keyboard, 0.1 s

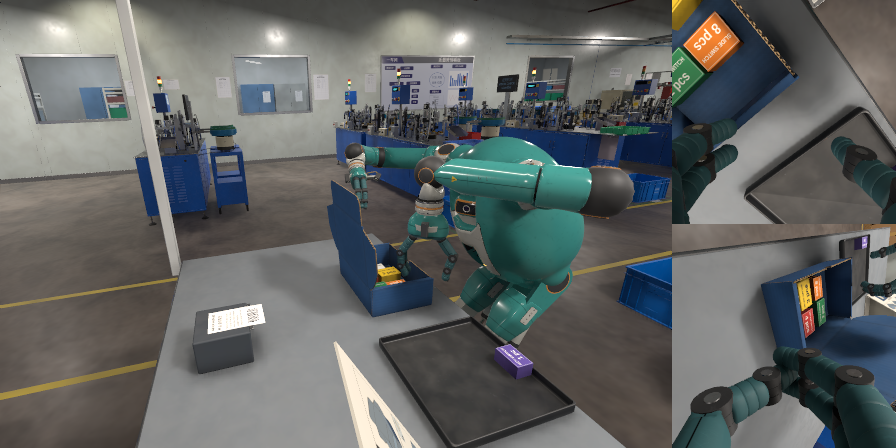R 76 337 1146, 6 67 -74, 6 -75 -66, 0, tips 0 2 141, 12 0 144, -12 0 144. L 199 385 745, 0 100 0, 90 0 -44, 75, tips 0 47 145, 12 -45 146, -12 -45 147. Base. Camera 1304, -1 33 94, 100 3 0

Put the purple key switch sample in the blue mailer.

L> d9 f1 s13 e4 x1
